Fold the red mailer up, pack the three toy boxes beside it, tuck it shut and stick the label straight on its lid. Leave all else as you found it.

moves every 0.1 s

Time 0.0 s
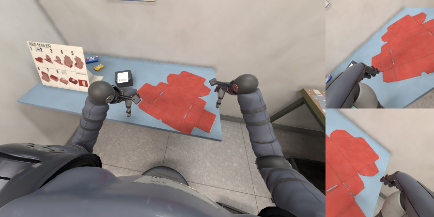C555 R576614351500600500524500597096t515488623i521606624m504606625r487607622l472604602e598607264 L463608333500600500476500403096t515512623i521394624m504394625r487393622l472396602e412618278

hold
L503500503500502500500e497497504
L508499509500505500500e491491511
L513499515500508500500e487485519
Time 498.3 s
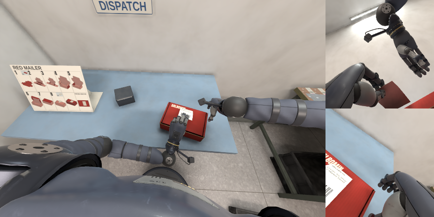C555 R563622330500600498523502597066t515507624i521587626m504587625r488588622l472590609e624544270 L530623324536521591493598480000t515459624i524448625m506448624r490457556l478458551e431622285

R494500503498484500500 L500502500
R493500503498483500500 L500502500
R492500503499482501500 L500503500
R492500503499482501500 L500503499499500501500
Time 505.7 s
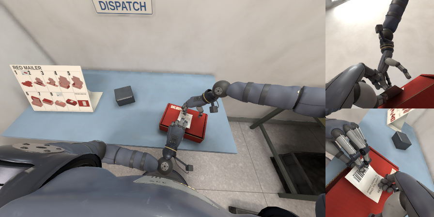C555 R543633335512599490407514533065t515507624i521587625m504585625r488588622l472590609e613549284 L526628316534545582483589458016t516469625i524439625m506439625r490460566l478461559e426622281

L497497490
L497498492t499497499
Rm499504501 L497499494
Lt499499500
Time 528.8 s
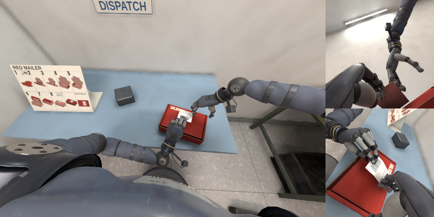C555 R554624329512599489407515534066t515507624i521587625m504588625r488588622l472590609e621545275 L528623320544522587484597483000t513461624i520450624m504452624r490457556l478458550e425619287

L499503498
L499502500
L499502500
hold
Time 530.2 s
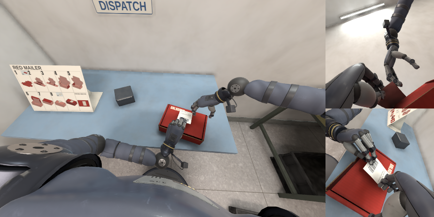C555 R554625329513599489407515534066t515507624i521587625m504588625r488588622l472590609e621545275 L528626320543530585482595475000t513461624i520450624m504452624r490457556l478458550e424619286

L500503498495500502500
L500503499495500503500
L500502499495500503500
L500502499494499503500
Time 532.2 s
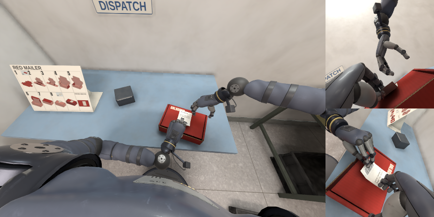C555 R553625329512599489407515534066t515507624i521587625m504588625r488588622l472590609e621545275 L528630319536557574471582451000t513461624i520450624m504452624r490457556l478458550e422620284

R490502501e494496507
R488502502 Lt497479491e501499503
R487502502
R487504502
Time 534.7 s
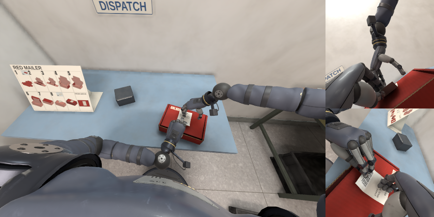C555 R541632332511599491407513534064t515507624i521585626m504586625r488588622l472590609e614549284 L528630319536557574471582451000t512461624i520450624m504452624r490457556l478458550e423620285

Ri500504500
hold
Rm499502501
R502507499i500505499m499503501
hold
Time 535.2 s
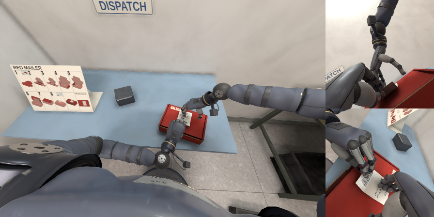C555 R542632332511599490407513534065t515507624i521586626m504586625r488588622l472590609e614549284 L528630319536557574471582451000t512461624i520450624m504452624r490457556l478458550e423620285

hold
Ri500504500
Ri500504500
hold
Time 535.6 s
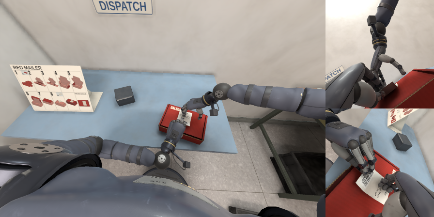C555 R542632332511599491407513534066t515507624i521587625m504587625r488588622l472590609e614549283 L528630319536557574471582451000t512461624i520450624m504452624r490457556l478458550e423620285

hold
Lt499489496i501507497m501505497
Rm499503502 Lt500501500i500501500m500501500
Lt500502500i499498500m500498500
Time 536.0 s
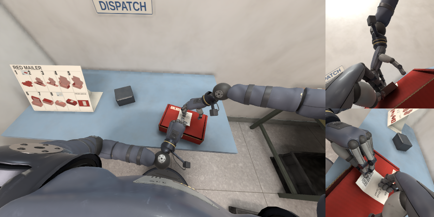C555 R542632332511599491407513534066t515507624i521588625m504587625r488588622l472590609e614549283 L528630319536557574471582451000t513462624i521450625m505452624r490457556l478458550e423620285

Ri501503501 Lt500502500i499497500m499497500
Lt500503500i500496500m499496500
Ri501501500 Lt500507500i500491501m499489501r500501502l500501501
Lt502510500i501488501m501486501r500504504l501502505
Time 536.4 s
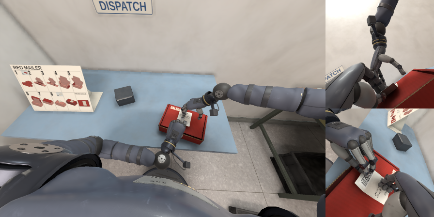C555 R542632332511599491407513534066t515507624i521589626m504587625r488588622l472590609e614549284 L528630319536557574471582451006t513467624i520446625m504447625r490457556l478458551e423620285

Ri501501499 Lt502510500i502490501r500501505l501501504
Ri501500500m499504501 Lt503508499i503494500m502493500r500501503l501502504
Lr499499505l501501504
Ri500499500 Li502499500m501499500l500501504
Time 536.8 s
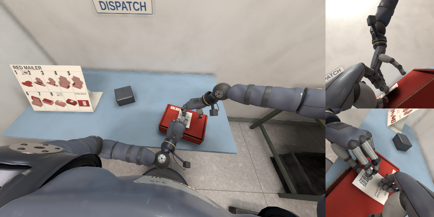C555 R542632332511599491407513534066t515507624i522589625m504586625r488588622l472590609e614549283 L528630319536557574471582451026t515477624i522436625m505435625r490459561l479461556e423620285

Lt502501500i501499500
Lt501499500r500500502l500500502
Ri500498500m499505501
Lt501498500
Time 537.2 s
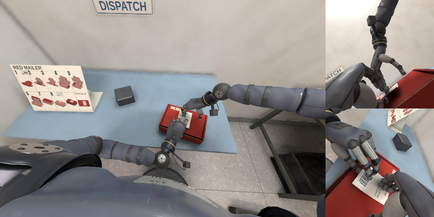C555 R542632332511599491407513534066t515507624i521589625m504586625r488588622l472590609e614549284 L528630319536557574471582451027t515477624i523435625m506435625r490459565l478461559e423620285

R502507499 Lt501497500r500501501
Ri500498500m499506502
Lt500497501
Lt499497501
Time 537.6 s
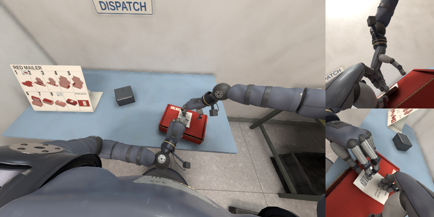C555 R542633332511599491407513534065t515507624i521587625m504587625r488588622l472590609e614549284 L528630319536557574471582451024t516474624i523435625m506435625r490460566l478461560e423620285

R502508499
Ri500501500 L500501502
L500501503
hold
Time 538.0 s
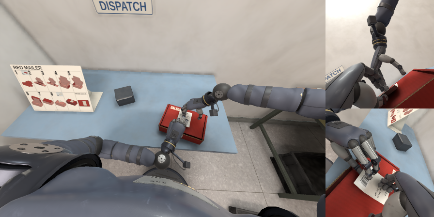C555 R542633332511599491407513534065t515507624i521587625m504587625r488588622l472590609e614549284 L528630319536557574471582451022t515472625i523435625m506435625r490460566l478461560e423620285

L501501502
hold
hold
Rm500507502
Rm500507503 L499500499
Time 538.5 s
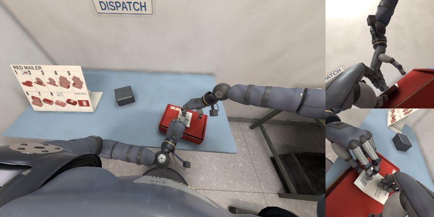C555 R542633332511599491407513534065t515507624i521587625m504587625r488588622l472590609e614549284 L528630320536557574471582451022t515472625i523435625m506435625r490460566l478461560e423620285

L499500498
L498500497
R502508499 L499500497
L499500497
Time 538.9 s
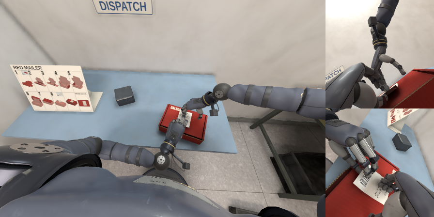C555 R542632332511599491407513534065t515507624i521587625m504587626r488588622l472590609e614549284 L527630318536557574471582451022t515472625i523435625m506435625r490460566l478461560e422620284

L499499497
L498499497
R501508499 L498500497
Rm499508501 L499500497
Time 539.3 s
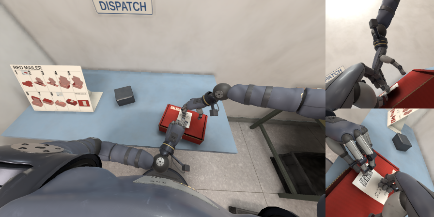C555 R542632332511599491407513534065t515507624i521587625m504586626r488588622l472590609e614549284 L526629316536557574471582451022t515472625i523435625m506435625r490460566l478461560e421620283

L499499497
L498499496
L498500497
L499500499
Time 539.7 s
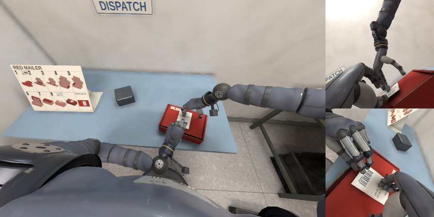C555 R542632332511599491407513534066t515507624i521587625m504587625r488588622l472590609e614549284 L526629314536557574470582451022t515472625i523435625m506435625r490460566l478461560e421620282

Rm500508502
hold
Rm500509502
L500500501499500500500t500495500i500504500m500504500
L501498502498500500500t500494500m500505500
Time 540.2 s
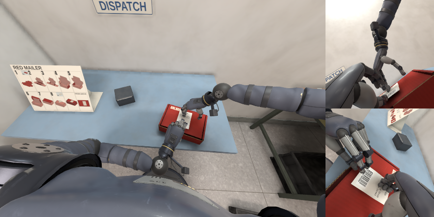C555 R542632332511599491407513534066t515507624i521587625m504587625r488588622l472590609e614549284 L525629314536558573471582450020t515471625i523435625m506436625r490460566l478461560e421620282

L501496502496499500500t500494500i500505500m500505500
L501494504493499501500t500494500i500505500m500505500
L502494505491499501500t500494500i500505500m500505500
L502496507491500502500t500494500i500505500m500505500
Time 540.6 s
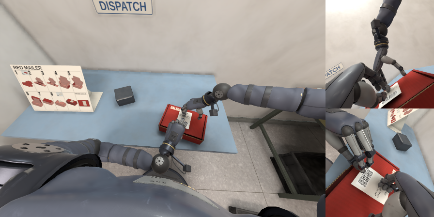C555 R542632332511599491407513534066t515507624i521587625m504587625r488588622l472590609e614549284 L526627315535564568471577443006t515463625i523442625m506442625r490460566l478461560e422621283

L503500508492500503500t500494500i500505500m500505500
L503503510493500503500i500505500m500505500e505497509
Rm499510502 L504505511493500503500i500505500m500504500
L505506512494500504500t500495498i500502499m500502499
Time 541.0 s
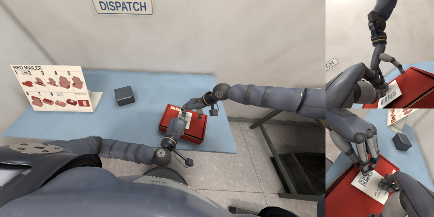C555 R542633332511599491407513534066t515507624i521587625m504587625r488588622l472590609e614549284 L527628318532573561467568435000t515458625i524447626m506448626r490460566l478461560e424620286

L505508512494500503500t501490496i499504498m500504497r500500497l501499498
L504508511495500502500t501487495i499505498m500505497l501500497
L502507508496500502500r500500497l501500497
L501504505r500500497l501500497
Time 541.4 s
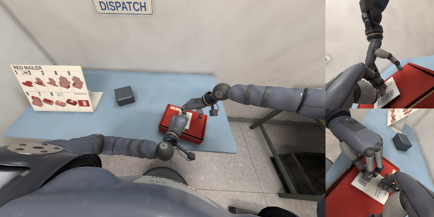C555 R542633332511599491407513534066t515507624i521587625m504587625r488588622l472590609e614549284 L529631322529578555465562430000t515455624i524448625m506449625r490460563l479461557e426619288

Li498505498r500500497
Ll500500498
L500501501r500499497l500500498
L500502501l500500498
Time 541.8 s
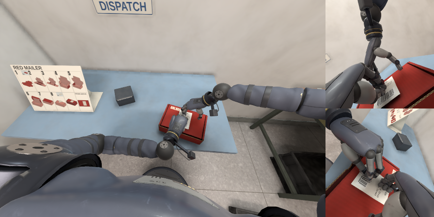C555 R542633332511599491407513534066t515507624i521587625m504587625r488588622l472590609e614549284 L529631322528579555465562430000t515455624i523448625m506449625r490459559l479461554e426619288

L500506501r500499497l500499498
L500510501l500499498
L500512501r500499498
L500512501l500499499
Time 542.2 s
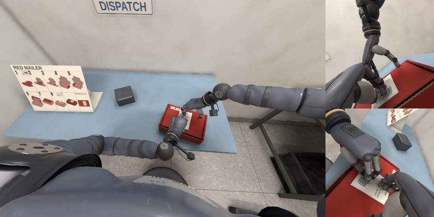C555 R542633332511599491407513534066t515507624i521587625m504587625r488588622l472590609e614549284 L529634322529578555465562430000t515454623i523447626m506448625r490458557l478460552e425620287

Rm500510502 L500511501r500499499l500499499
Lr500499499l500499499
hold
hold
hold
L501507503
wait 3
Rm501511501 L501508503
hold
hold
L501507503
hold
hold
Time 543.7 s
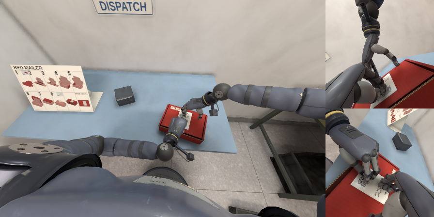C555 R542633332511599491407514534066t515507624i521587625m504587625r488588622l472590609e614549284 L529635322529578555465563430000t515451622i524446626m506447626r490457556l478458551e425620286

L499500503
L496499504
R501507499m500510502 L493495504
L490491504
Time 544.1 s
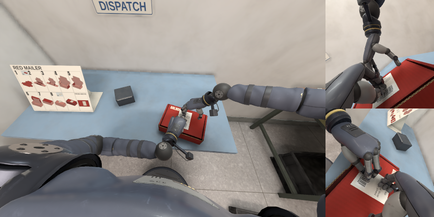C555 R542632332511599491407513534066t515507624i521587625m505588625r488588622l472590609e614549283 L527634322528579555465562430000t516454623i524447626m506448625r490457556l478458551e423619286

L488490504
L486494505
L484498505
L482499505e481490503
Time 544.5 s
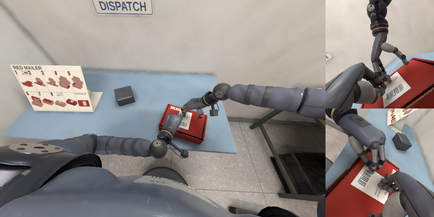C555 R542632332511599491407513534066t515507624i521587625m504588625r488588622l472590609e614549284 L521631324528579555465562430000t516454623i524447626m506448625r490457556l478458551e418617287

Rm499509502 L480499506
L479499507
L480500506
L482502505
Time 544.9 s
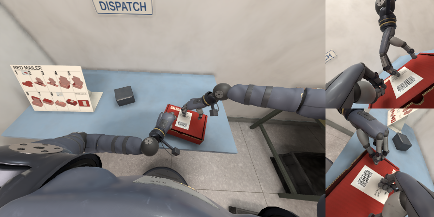C555 R542633332511599491407513534066t515507624i521587625m504588625r488588622l472590609e614549284 L513631326528579555465562430000t516454623i524447626m506448625r490457556l478458551e409612287

L484505505
Rm500509501 L486508506
L489508506
L492507505
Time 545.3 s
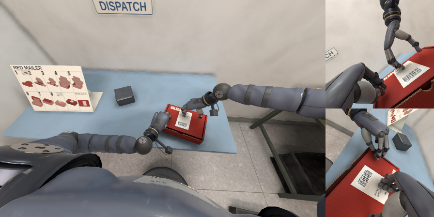C555 R542633332511599491407513534066t515507624i521587625m504588625r488588622l472590609e614549284 L506633328528579555465562430000t516454623i524447626m506448625r490457556l478458551e402609286

hold
Rm499508502 L499502502
L500501501
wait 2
Rm500508502
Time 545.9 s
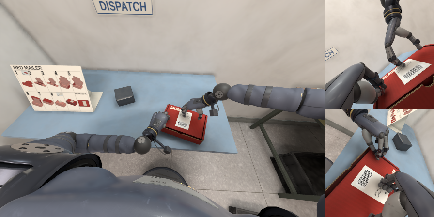C555 R542633332511599491407513534066t515507624i521587625m504587625r488588622l472590609e614549284 L505634328529579555465562430000t516454623i524447626m506448625r490457556l478458551e402608285

L500504501
L500509501
L500512501
L500512501
